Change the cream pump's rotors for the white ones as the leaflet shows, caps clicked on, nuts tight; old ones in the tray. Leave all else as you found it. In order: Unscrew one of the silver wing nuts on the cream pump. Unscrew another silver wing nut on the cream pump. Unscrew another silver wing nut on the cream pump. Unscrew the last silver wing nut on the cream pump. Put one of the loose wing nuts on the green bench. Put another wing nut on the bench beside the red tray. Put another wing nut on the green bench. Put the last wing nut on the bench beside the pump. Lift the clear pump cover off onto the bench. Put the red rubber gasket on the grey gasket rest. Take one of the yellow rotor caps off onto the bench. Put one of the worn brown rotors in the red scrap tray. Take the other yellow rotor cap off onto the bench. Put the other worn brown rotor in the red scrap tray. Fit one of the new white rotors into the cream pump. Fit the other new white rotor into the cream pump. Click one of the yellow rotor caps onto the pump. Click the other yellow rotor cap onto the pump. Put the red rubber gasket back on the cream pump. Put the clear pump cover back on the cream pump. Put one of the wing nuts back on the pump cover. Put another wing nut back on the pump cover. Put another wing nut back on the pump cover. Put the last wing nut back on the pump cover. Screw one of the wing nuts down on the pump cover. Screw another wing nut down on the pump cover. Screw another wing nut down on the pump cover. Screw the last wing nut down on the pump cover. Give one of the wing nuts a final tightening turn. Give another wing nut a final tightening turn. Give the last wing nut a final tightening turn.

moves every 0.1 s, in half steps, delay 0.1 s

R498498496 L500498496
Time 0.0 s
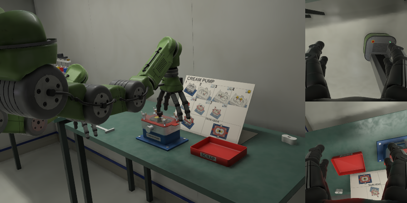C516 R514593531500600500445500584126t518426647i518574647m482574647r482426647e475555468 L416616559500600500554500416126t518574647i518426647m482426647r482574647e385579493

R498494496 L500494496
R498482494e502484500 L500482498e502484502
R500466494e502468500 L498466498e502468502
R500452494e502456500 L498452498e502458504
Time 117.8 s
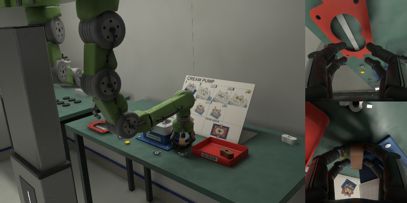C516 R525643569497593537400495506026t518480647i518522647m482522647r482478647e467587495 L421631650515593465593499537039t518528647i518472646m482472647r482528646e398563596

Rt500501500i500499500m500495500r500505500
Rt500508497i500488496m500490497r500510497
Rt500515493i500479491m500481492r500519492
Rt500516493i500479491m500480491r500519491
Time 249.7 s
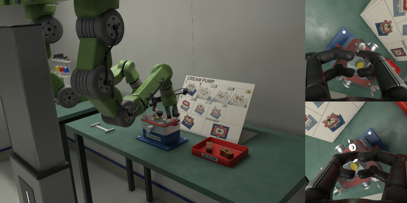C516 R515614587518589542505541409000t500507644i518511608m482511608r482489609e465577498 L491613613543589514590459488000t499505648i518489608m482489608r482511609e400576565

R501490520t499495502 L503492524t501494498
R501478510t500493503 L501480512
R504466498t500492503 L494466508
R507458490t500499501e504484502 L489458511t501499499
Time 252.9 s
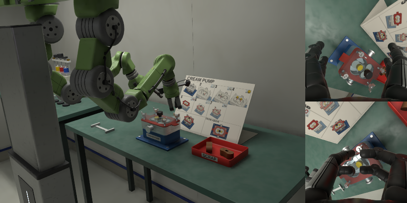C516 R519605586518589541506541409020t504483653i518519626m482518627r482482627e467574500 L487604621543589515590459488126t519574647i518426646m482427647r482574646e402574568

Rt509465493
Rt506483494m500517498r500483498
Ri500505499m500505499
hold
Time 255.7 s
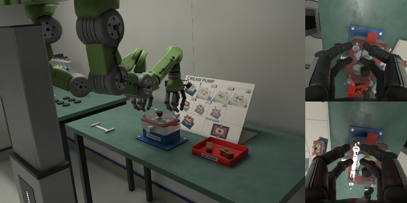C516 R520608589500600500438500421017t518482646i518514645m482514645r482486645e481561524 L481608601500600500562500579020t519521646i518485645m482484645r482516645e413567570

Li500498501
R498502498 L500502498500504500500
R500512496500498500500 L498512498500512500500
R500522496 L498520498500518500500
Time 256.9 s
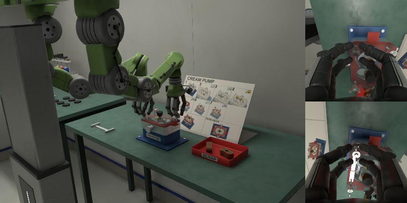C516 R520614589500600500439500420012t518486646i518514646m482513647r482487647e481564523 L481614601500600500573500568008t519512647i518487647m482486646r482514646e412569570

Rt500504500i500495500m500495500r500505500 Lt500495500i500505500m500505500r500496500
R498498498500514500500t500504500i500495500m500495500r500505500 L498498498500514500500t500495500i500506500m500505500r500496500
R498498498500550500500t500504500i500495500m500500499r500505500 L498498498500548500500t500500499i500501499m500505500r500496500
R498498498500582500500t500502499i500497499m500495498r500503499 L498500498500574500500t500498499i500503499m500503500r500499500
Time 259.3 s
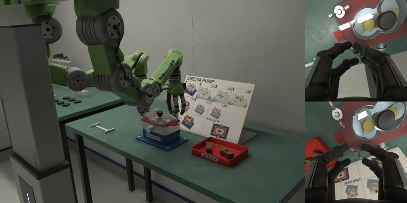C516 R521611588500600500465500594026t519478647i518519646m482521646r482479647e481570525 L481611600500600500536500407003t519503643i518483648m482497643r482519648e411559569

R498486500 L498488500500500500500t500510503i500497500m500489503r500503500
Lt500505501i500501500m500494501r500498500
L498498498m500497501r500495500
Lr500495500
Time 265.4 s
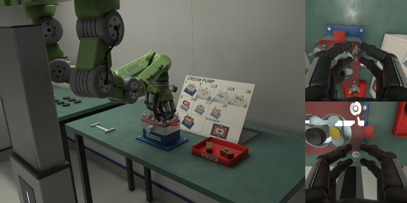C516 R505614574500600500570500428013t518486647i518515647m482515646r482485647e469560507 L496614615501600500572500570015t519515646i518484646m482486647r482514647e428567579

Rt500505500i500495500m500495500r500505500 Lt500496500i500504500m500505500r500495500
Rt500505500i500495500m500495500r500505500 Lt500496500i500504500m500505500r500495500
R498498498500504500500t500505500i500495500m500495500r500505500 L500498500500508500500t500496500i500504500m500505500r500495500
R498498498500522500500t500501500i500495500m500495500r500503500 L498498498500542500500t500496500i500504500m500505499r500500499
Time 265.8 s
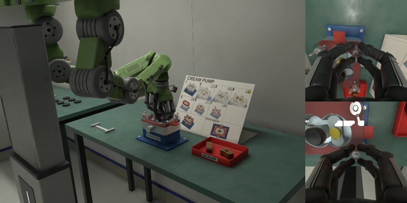C516 R505614574500600500569500427002t518492647i518509647m482509647r482491647e469560507 L496614615500600500573500568004t519509646i518490646m482491647r482509647e429566580

R500498498500544500500t500502499i500498499m500499499r500502499 L498498498500580500500t500496500i500504500m500501499r500500499
R500500498500554500500t500511494i500487493m500486493r500513493 L498498498500600500500i500501500m500501499r500497499
R498500498500556500500t500520489i500476486m500475485r500525486 L498498498500604500500t500493496i500513494m500513494r500482493
R498498500500556498500t500526485i500469480m500468479r500532480 L498498498500604500500t500485492i500525486m500524487r500470485
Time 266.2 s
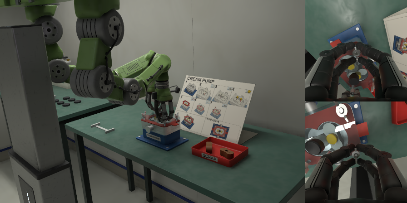C516 R504614574500600500544500410000t518492647i518507646m482508646r482493646e469561507 L496614615500600500598500518001t519507647i518490647m482494646r482512648e428565579

R500498500500556498500t500524486m500469480r500530481 L498498498500604498500t500479487i500533479m500531480r500463477
R500496498500556500500 L498498496500606498500e498480500
R500496498500556500500 L498496496500606500500t500481488
R500496498500556500500 L498496496500604500500m500529481r500465478
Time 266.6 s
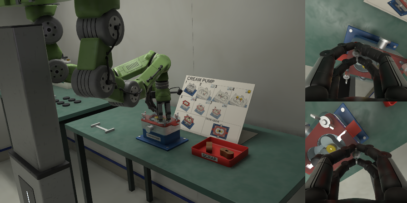C516 R504615574500600500503500400000t518494646i518507646m482507646r482494646e469563507 L496614615500600499583500444000t519505645i518491646m482497645r482510647e428561579

R500496498500552500500 L498496496500598498500m500528482
R498496498500534500500 L498496496500562498500t499483490
Rt500518490i500476486m500475486r500523487 L498496496502524500500t499489493i500527486m500519488r500470484
R498494498t500506497i500491496m500491496r500508496 L498492496t500497499i500511496m500505497r500488496
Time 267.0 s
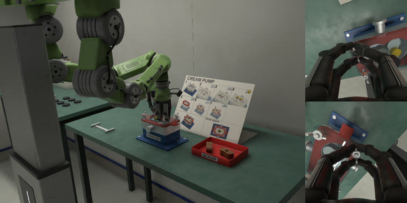C516 R505615575500600500473499404000t518494646i518507646m482508646r482494646e469565507 L496614614500600499541499409000t519501643i518488647m482501644r482513648e428559579

R498492496t500499500i500501500m500501500r500499500 Lt500502501i500501500m500498501r500499500
Rt500499500i500501500m500501500r500499500 Lt500503501i500501500m500497501r500500499
R498492498t500499500i500502500m500502500r500499500 L498492498t500503500i500501499m500497500r500500499
R498488498t500499499i500502499m500502499r500499499 L498486498t500504500i500501499m500497500r500500499
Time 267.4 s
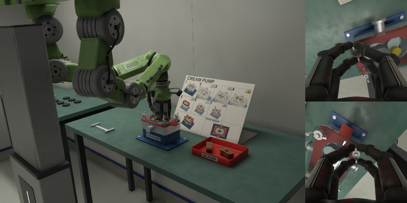C516 R505614575500600500473500404002t518491647i518509647m482510646r482491646e469565507 L496613614500600500540500408002t519504645i518485648m482498645r482515648e427558579

R498482498t500495499i500505499m500505499r500495499 L498480498t500507500i500498498m500491500r500503499
R500476498t500489500i500510500m500510500r500489500 L500474498t500512501i500492498m500485501r500507498
R498476498m500508501r500490501 L500472498t500511502i500492498m500486502
R498484498t500494500i500506501m500506501 L500482498t500508502i500495500r500503500
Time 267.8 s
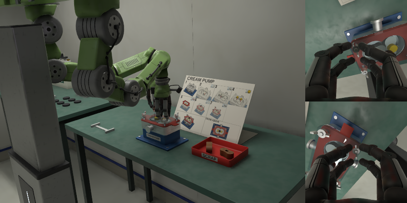C516 R505609574500600500473500404020t518481647i518517646m482518646r482483646e469562508 L496608614500600500540500408020t519516645i518480646m482485645r482520647e428556579

R498494498500500500500 L498494498i500500501m500495501
Lt500502500i500502501r500499500
hold
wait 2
R500508498
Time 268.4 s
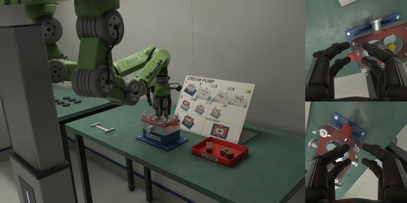C516 R505609574500600500473500404024t518480646i518519647m482520646r482480647e469562508 L496608614500600500540500408024t519520646i518480647m482480647r482520647e428556579

R502518500
R500522500
R500520498500498498500t500502500i500497500m500497500r500503500
R498516498t500504500i500495500m500495500r500505500
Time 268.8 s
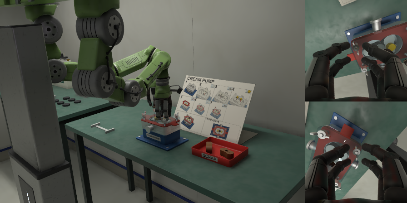C516 R505612575500600500473500404024t518480646i518519647m482520646r482480647e469563508 L496608614500600500540500408024t519520646i518480647m482480647r482520647e428556579

R498510498
Rt500504500i500495500m500495500r500505500
Rt500504500i500495500m500495500r500505500
Rt500504500i500495500m500495500r500505500
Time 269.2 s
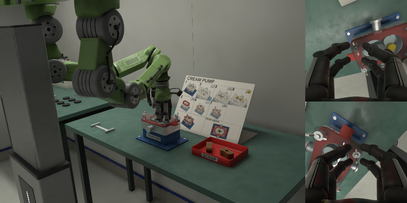C516 R505614575500600500474500404015t518484646i518515647m482515647r482485647e469565507 L496608614500600500540500408024t519520646i518480647m482480647r482520647e428556579

Rt500504500i500495500m500495500r500505500
Rt500504501i500495500m500495500r500505500
R498498498500506500500t500504501i500495500m500495500r500505500
R498498498500538500500t500504500i500499500m500499500r500505500
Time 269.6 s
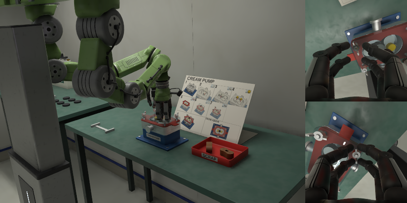C516 R505614574500600500473500404003t518490647i518509647m482509647r482491647e469565507 L496608614500600500540500408024t519520646i518480647m482480647r482520647e428556579

R498498500500574500500t500506499m500500499r500500499
R498500500500592500500t500510495i500487494m500485493r500513494
R498500498500594500500t500517491i500474486m500472485r500524486
R498498498500594500500t500523486i500466478m500464478r500533479
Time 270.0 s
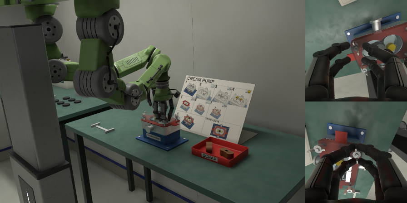C516 R505614575500600499434500425000t518493647i518508647m482510647r482494646e469567508 L496608614500600500540500408024t519520646i518480647m482480647r482520647e428556579

R498496500500588500500i500467479m500465479r500531480
R498496500500554500500t500522487m500466479
R500496502502520500500t500517491i500475486m500474486r500524486
R500494502t500506497i500491496m500490496r500509496
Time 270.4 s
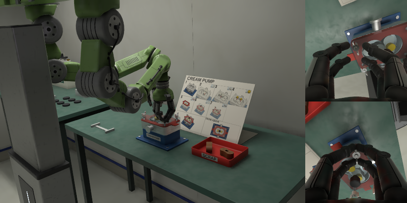C516 R505615574500600499404499473000t519493646i518506646m482508647r482495646e469569508 L496608614500600500540500408024t519520646i518480647m482480647r482520647e428556579

R500492502t500499500i500501500m500501500r500499500
Rt500499500i500501500r500499500
Rt500499499i500501499m500501499r500498499
R498488500t499498500i500501499m500501499r500498500
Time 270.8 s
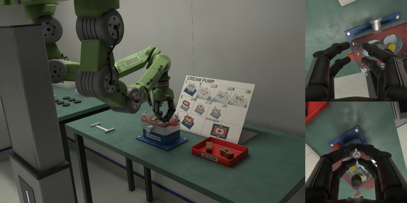C516 R506614575499600500403500475001t519491647i518509647m482511648r482493646e470569508 L496608614500600500540500408024t519520646i518480647m482480647r482520647e428556579

R498480498t499494500i500505499m500504499r500494500
R498474498t500489500i500512499m500510499r500488500
R498474498t500491500i500511500m500508500r500489501
R498482498i500507500m500505500
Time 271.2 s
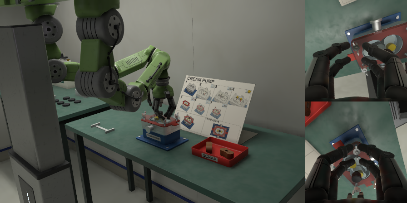C516 R505610575500600500403500475017t519483646i518516646m482517646r482486646e470567509 L496608614500600500540500408024t519520646i518480647m482480647r482520647e428556579

hold
hold
hold
hold
R498510498500498500500
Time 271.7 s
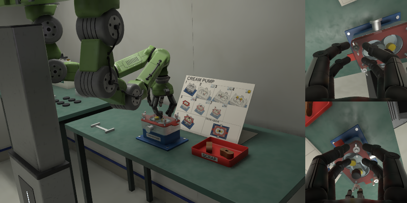C516 R505608575500600500403500475024t518480646i518520646m482520646r482480647e470567509 L496608614500600500540500408024t519520646i518480647m482480647r482520647e428556579

R498520496500494498500
R498522496500494498500
R498518498500494500500t500502500i500498500m500498500r500503500
R498514500t500505500i500496500m500495500r500506500
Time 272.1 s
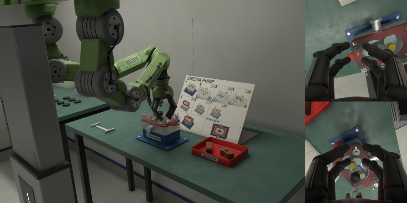C516 R505612574500600500404500471024t518480646i518520646m482520646r482480647e469569508 L496608614500600500540500408024t519520646i518480647m482480647r482520647e428556579

R498510500
Rt500505500i500496500m500495500r500506499
Rt500504500i500496500m500495500r500506499
Rt500504500i500496500m500495500r500505500
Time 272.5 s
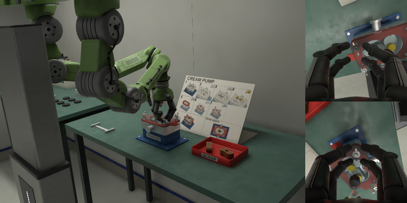C516 R505614575500600500404500470016t518485646i518517646m482515646r482486647e469569508 L496608614500600500540500408024t519520646i518480647m482480647r482520647e428556579

Rt500504500i500496500m500495500r500504500
Rt500504500i500496500m500495500r500504500
R500500498500506500500t500504500i500496500m500495500r500505500
R500500498500542500500t500505500i500496500m500495500r500501500
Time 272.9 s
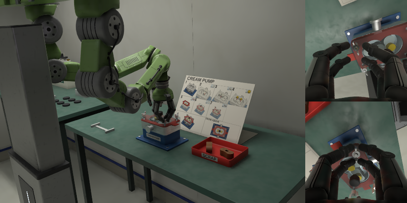C516 R505614575500600500404500470006t518490646i518512646m482510647r482491647e469569508 L496608614500600500540500408024t519520646i518480647m482480647r482520647e428556579

R498500498500580500500t500499500i500496500m500500499r500499500
R498500498500598500500t500499500i500496500
R498500498500602500500t500506498i500494498m500491497r500508497
R498500498500602500500t500517493i500483491m500477490r500521490
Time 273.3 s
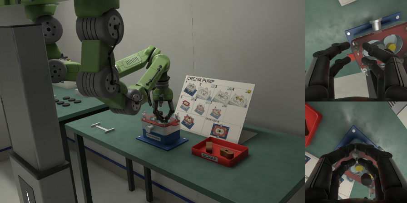C516 R506614575500600500402500518003t518489647i518508646m482512647r482491647e470572508 L496608614500600500540500408024t519520646i518480647m482480647r482520647e428556579

R500498498500602500500t500525487i500474483m500465481r500530482
R500498500500604500500t500527484i500473481m500462476r500528481
R502498500500598500500t499524486i500477484r500527482e504502506
R504498498500562500500
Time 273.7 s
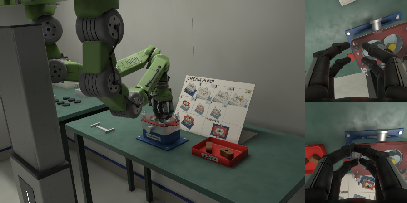C516 R505614574500600500441500581000t520495645i518499642m482513648r482499644e470575509 L496608614500600500540500408024t519520646i518480647m482480647r482520647e428556579

Rt498521487i500479486m500462477
R502496492t498513492i500487492m500473484r500513490 L500498494500500500500
R502494492t498498498i500504501m500493495r500493500
Rt499487501i500517505m500508499r500479504
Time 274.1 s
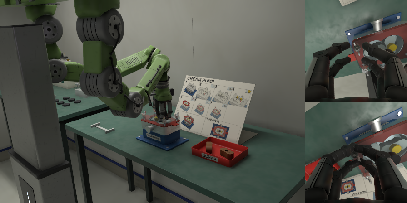C516 R506614575499600500466500594000t521494646i518502642m482510647r482503643e470575510 L496608615500600500540500408024t519520646i518480647m482480647r482520647e428556579

R501492490t499486501i500518505m500510499r500477504
R503486490t499485503i500514504m500510500r500481504
R506482494t498486503m500507500r500492501
R502476498t498495500r500498500e502478504
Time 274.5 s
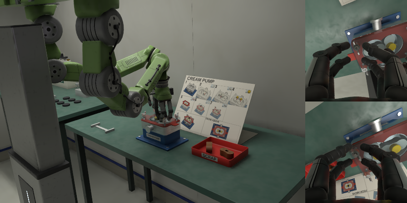C516 R506613574500600500466500594020t520482646i518518646m482520647r482481646e470574509 L495608614500600500540500408024t519520646i518480647m482480647r482520647e428556579

R500474500t499501500m500501500r500501500e502474504
R498482500m500498500
hold
hold
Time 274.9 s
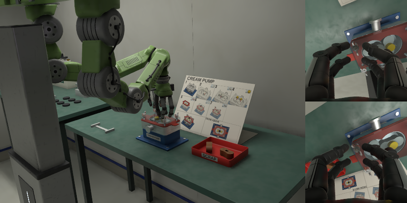C516 R506609574500600500465500594024t518479647i518520647m482522647r482480647e470570510 L496608614500600500540500408024t519520646i518480647m482480647r482520647e428556579

hold
R498478498t500498500i500503500m500501500r500498500 L500480498t500503500i500497500m500497500r500503500
R502460496t500492500i500508500m500507500r500492500e502464504 L496462502t500509500i500492500m500491500r500508500
R523456481t500487500i500514500m500513500r500487500e506452496 L473454516t500514500i500486500m500486500r500513500
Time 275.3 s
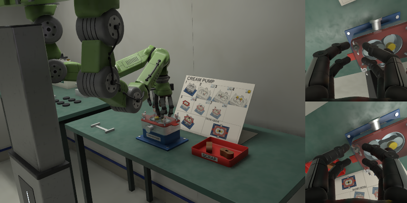C516 R506605574500600500465500594026t518479647i518521647m482521647r482479647e470567510 L496605614500600500540500408027t519521646i518479647m482479647r482522647e428554579

R546458463t500484500i500517500m500517500r500483500e511452489 L450456533t500517500i500483500m500483500r500517500
R559460451t500483500i500518500m500518500r500481500e515460487 L432460546t500518500i500482500m500481500r500518500
R567464444t500482500i500519500m500519500r500481500 L427466550t500518500i500481500m500481500r500519500
R567470446t500482500i500519500m500519500r500481500 L429472550t500518500i500481500m500481500r500519500
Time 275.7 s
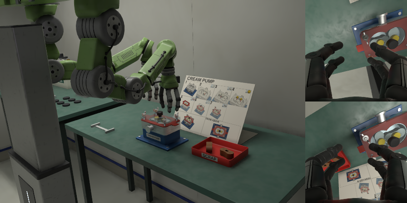C516 R515598568499600501465499594059t518462647i518537647m482537647r482463647e472560507 L487597621500600500540500408061t519539646i518462647m482462647r482538647e423551580

R561476453t500482499i500519499m500519499r500481499 L437474548t500515500i500481500m500481500r500519500
R548482463t500485499i500518499m500519499r500481499 L450480537t500517500i500482499m500481499r500519499
R533486474t500485500i500518500m500518500r500482500 L465486526t500519499i500482499m500482499r500518499
R515490487t500489501i500514500m500514500r500486500 L481492513t500511501i500487500m500487500r500513500
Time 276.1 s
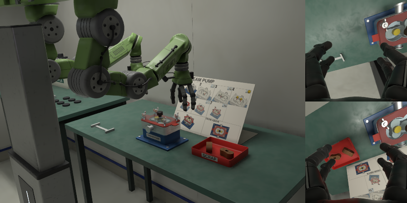C516 R529592557499600501465499594110t518437647i518563647m482563647r482437647e477554505 L473591631500600500540499408111t519564647i518436647m482436647r482564647e416548582

Li500493500m500493500r500507500
R498498498t500494499 L496500498t499502500i500498500
Rt500497499
hold
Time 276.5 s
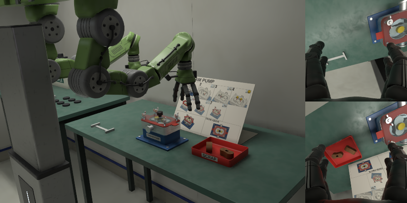C516 R530592556500600500465500594126t518427647i518574647m482574647r482426647e477554505 L472591632500600500540500408126t519572647i518426647m482426647r482574647e416547583

hold
hold
hold
hold
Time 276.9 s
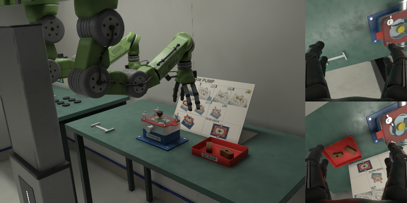C516 R530592556500600500465500594126t518426647i518574647m482574647r482426647e477554505 L472591632500600500540500408126t518574646i518426647m482426647r482574647e416547583

hold
hold
hold
hold
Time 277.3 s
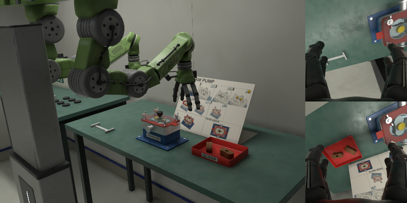C516 R530592556500600500465500594126t518426647i518574647m482574647r482426647e477554505 L472591632500600500540500408126t518574646i518426647m482426647r482574647e416547583

done
